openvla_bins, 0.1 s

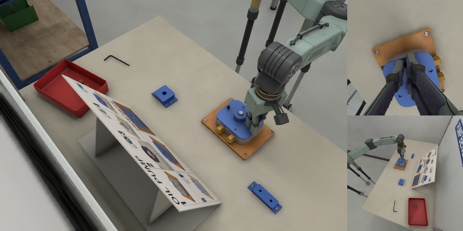R 230 27 824, 1 57 82, -93 29 -20, 4. Base. Camera 766, -1 -57 -82

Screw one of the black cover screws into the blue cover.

128 128 128 128 128 128 30 128 128 128
